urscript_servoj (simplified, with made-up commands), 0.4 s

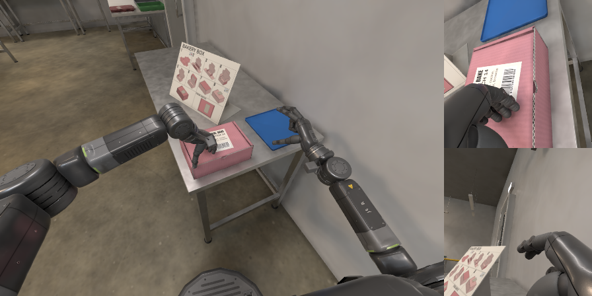R joints -5 36 6 108 -60 10 125, 512 -314 987, 78 49 -39, 54 -22 81, 96, tips 15 -12 123, 24 106 124, 6 106 125, -10 41 65, -21 39 59. L joints 73 16 -78 85 62 -68 21, 497 -43 902, -11 11 -99, -67 73 16, 83, tips 15 2 124, 21 -96 125, 4 -95 124, -12 -96 122, -28 -96 107. Torso joints 312. Base. Head -12 46. Camera 83 -19 1402, 66 -14 -74, -21 -98 0
right: servoj([-0.0795, 0.6198, 0.1098, 1.8807, -1.0530, 0.1758, 2.1874])
right: rq_move(0)
right: set_thumb([0.015, -0.012, 0.123])
right: set_index([0.024, 0.106, 0.124])
right: set_middle([0.006, 0.106, 0.125])
right: set_ring([-0.010, 0.041, 0.065])
right: set_little([-0.021, 0.039, 0.059])
left: servoj([1.2696, 0.2740, -1.3645, 1.4901, 1.0764, -1.1919, 0.3672])
left: rq_move(35)
left: set_thumb([0.015, 0.002, 0.124])
left: set_index([0.021, -0.096, 0.125])
left: set_middle([0.004, -0.095, 0.124])
left: set_ring([-0.012, -0.096, 0.122])
left: set_little([-0.028, -0.096, 0.107])
set_torso([0.312])
set_base([0.000, 0.000, 0.0000])
set_head([-0.2097, 0.8041])

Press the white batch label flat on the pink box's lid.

right: servoj([-0.0770, 0.6162, 0.1101, 1.8738, -1.0436, 0.1781, 2.1753])
right: set_thumb([0.015, -0.013, 0.123])
left: servoj([1.2584, 0.2438, -1.3749, 1.4482, 1.0713, -1.1814, 0.3595])
left: rq_move(34)
left: set_thumb([0.015, 0.003, 0.124])
left: set_middle([0.004, -0.096, 0.125])
left: set_little([-0.027, -0.097, 0.107])
set_base([0.000, 0.000, 0.0002])
